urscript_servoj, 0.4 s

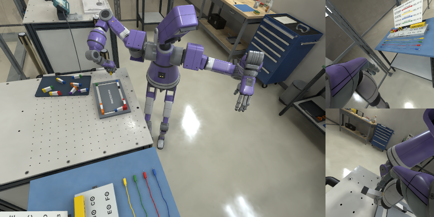R joints 84 133 -95 132 -67 89 54, 29 -409 88, -14 -8 -99, -52 85 0, 10, tips 15 35 124, 23 60 126, 6 60 125, -10 42 57. L joints 41 84 26 108 88 -101 15, 375 440 353, 0 0 -100, -100 0 0, 96, tips 15 12 123, 21 -106 124, 4 -106 125, -13 -107 122. Torso joints 474. Base. Camera 1077 93 978, -66 -3 -75, -17 98 11
servoj([1.4683, 2.3178, -1.6597, 2.3101, -1.1684, 1.5471, 0.9423]) # right
rq_move(228) # right
set_thumb([0.015, 0.035, 0.124]) # right
set_index([0.023, 0.060, 0.126]) # right
set_middle([0.006, 0.060, 0.125]) # right
set_ring([-0.010, 0.042, 0.057]) # right
servoj([0.7219, 1.4715, 0.4573, 1.8803, 1.5303, -1.7610, 0.2683]) # left
rq_move(0) # left
set_thumb([0.015, 0.012, 0.123]) # left
set_index([0.021, -0.106, 0.124]) # left
set_middle([0.004, -0.106, 0.125]) # left
set_ring([-0.013, -0.107, 0.122]) # left
set_torso([0.474])
set_base([0.000, 0.000, 0.0000])

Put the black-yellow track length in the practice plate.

servoj([1.4665, 2.3182, -1.6551, 2.3170, -1.1719, 1.5451, 0.9523]) # right
rq_move(255) # right
set_thumb([0.016, 0.042, 0.122]) # right
set_index([0.023, 0.057, 0.125]) # right
set_middle([0.006, 0.057, 0.124]) # right
set_ring([-0.010, 0.041, 0.058]) # right
servoj([0.7207, 1.4735, 0.4538, 1.8760, 1.5316, -1.7570, 0.2659]) # left
set_base([0.058, 0.055, -0.0008])
